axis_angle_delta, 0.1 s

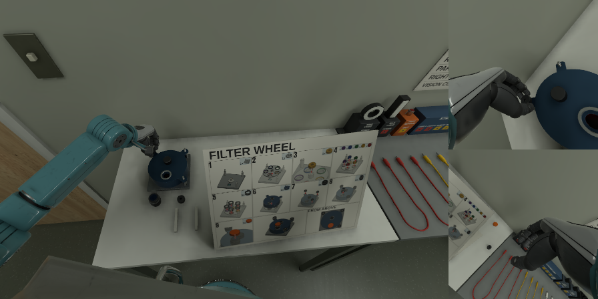R 467 -438 343, 0 0 -100, 92 39 0, 34, tips 15 22 125, 24 72 125, 6 71 125. L 496 334 68, -1 1 -100, -100 -6 1, 17, tips 16 -31 124, 24 -62 125, 6 -64 125. Base. Head 10 52. Camera 121 14 620, 60 11 -79, 18 -98 0

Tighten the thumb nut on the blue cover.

right position: 0.0 0.0 0.0; rotation: -0.89 0.40 -0.23 0.1; thumb: 0.0 0.0 0.0; index: 0.0 0.0 0.0; middle: 0.0 0.0 0.0
left position: 0.1 0.1 0.0; rotation: -0.02 0.00 -1.00 26.0; gripper: 0.2; thumb: 0.0 -1.1 -0.3; index: -0.1 0.6 -0.1; middle: 0.0 0.5 -0.2
base: 0.0 0.0 0.0
